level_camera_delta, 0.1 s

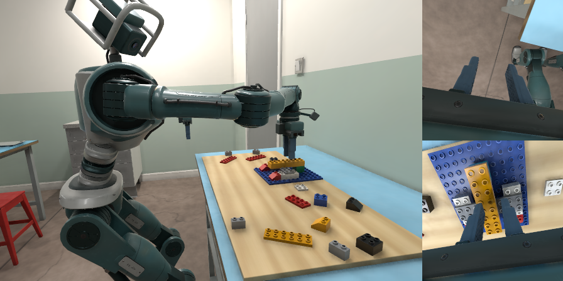R 267 234 814, 1 100 -1, 16 -1 -99, 26. L -137 236 1267, 0 100 0, 14 0 -99, 43. Base. Camera 325, -1 21 98, 100 5 0

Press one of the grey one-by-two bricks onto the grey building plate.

R470488456500501501501 L500499499500500500500 B500500500
